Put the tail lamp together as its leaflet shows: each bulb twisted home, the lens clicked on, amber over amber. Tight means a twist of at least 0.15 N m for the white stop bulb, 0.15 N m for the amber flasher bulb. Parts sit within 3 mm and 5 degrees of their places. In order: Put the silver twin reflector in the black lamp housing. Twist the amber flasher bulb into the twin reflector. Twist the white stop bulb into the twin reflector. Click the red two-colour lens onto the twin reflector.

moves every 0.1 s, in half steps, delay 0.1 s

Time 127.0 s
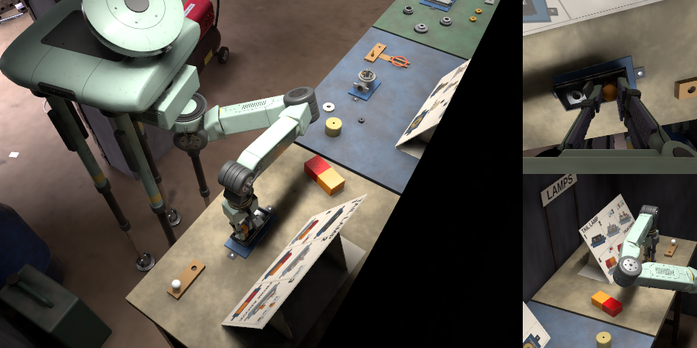C553 R478775416500600500423500436023e522731493

R500502500500520500500
R500502500500522500500
R500502500500522500500
R500502500500524502500e500496506
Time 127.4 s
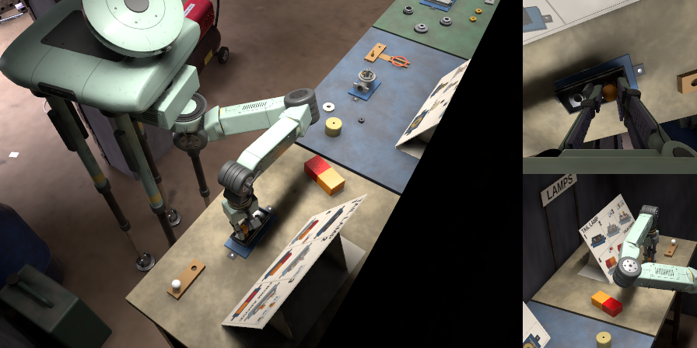C553 R478775416501600500416501446022e522732492

R500502500500522502500e495478512
R500502500500512500500
hold
hold
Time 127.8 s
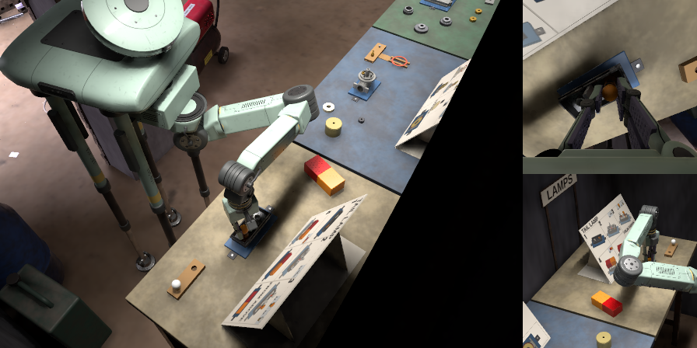C553 R478775416500600500409500458022e522729493

R500502500500510500500
R498502502500520500500
R500502502500522500500
R500502500500522500500
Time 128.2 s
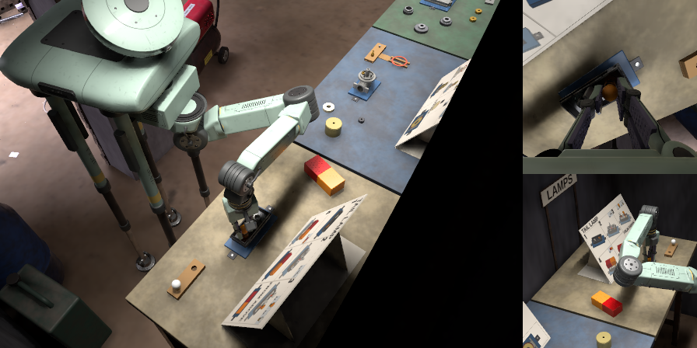C553 R478775416500600500406500465022e522730493

R500502500500524500500
R500502500500522500500
R500502500500512500500
hold
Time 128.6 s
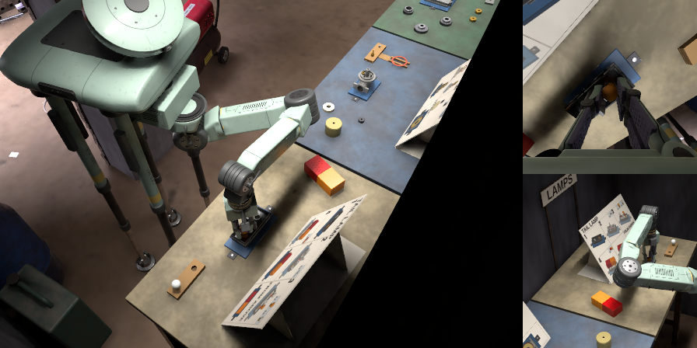C553 R478775416500600500402500481022e522732492

R500502500500502500500
hold
R500502500500502500500
R500502500500510500500
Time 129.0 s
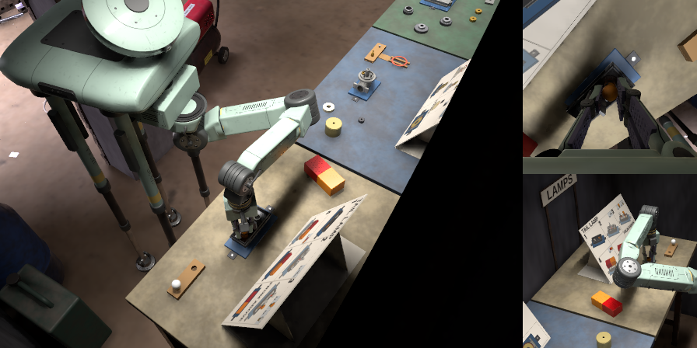C553 R478775416500600500401500483022e522732492

R500502500500518500500e498490504
R500502500500522500500e495476510
R500502498500524500500
R500504498500524500500
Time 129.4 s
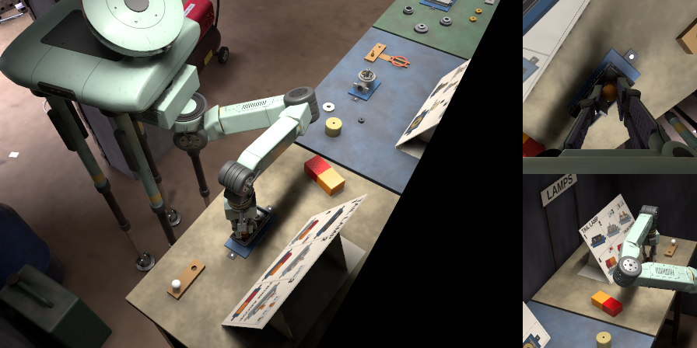C553 R478775416500600500400500494022e522730493

R500504498500522500500
R500504498500514500500
hold
hold
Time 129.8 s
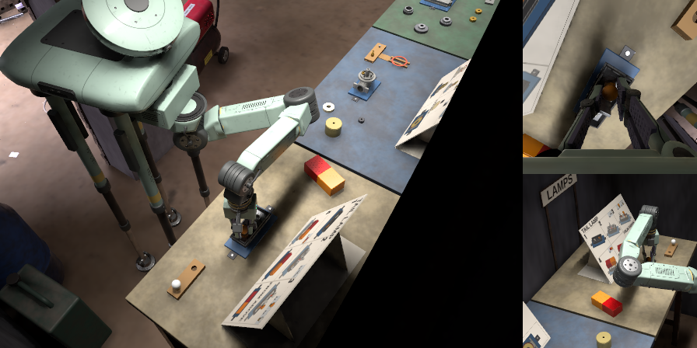C553 R478775416500600500400500509022e522731492

R500504498500512500500
R500504498500520500500
R500504498498522500500
R500504498498524500500
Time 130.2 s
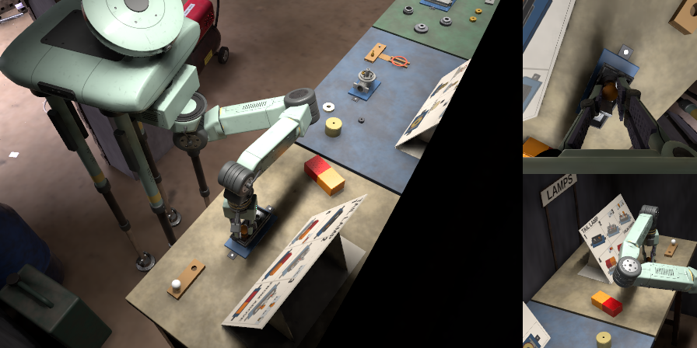C553 R478775416500600500401500516023e522732492

R500504500500526502500e498494504
R500502500500524502500e492476508
R500502500500514500500
R500502498
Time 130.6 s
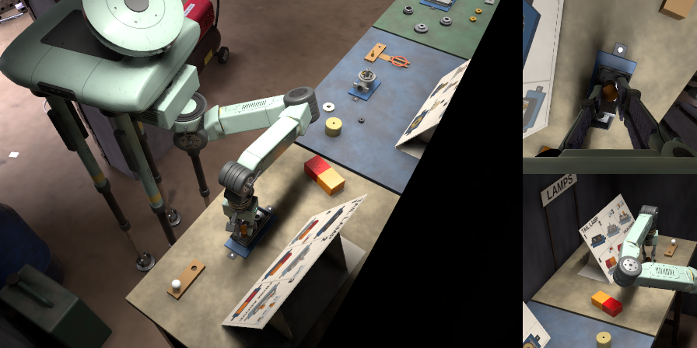C553 R478776416500600500406500533023e522730493

hold
hold
R500502498500510500500
R500502500500520500500
